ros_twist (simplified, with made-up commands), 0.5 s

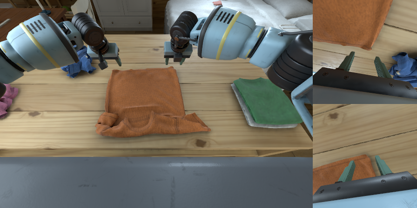R 681 -87 882, 37 0 -93, 1 -100 0, 60. L 670 216 883, 38 0 -92, 0 100 0, 60. Base. Head 0 58. Camera 192 0 1269, 53 0 -85, 0 -100 0

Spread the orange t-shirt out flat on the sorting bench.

right_twist: {linear: {x: -0.001, y: 0.003, z: -0.040}, angular: {x: 0.00, y: 0.00, z: 0.00}}
right_gripper: {position: 0.063}
left_twist: {linear: {x: -0.009, y: 0.006, z: -0.038}, angular: {x: 0.00, y: 0.02, z: 0.00}}
left_gripper: {position: 0.063}
cmd_vel: {linear: {x: 0.000, y: 0.000}, angular: {z: 0.000}}
head: {pan: 0.00, tilt: 0.00}
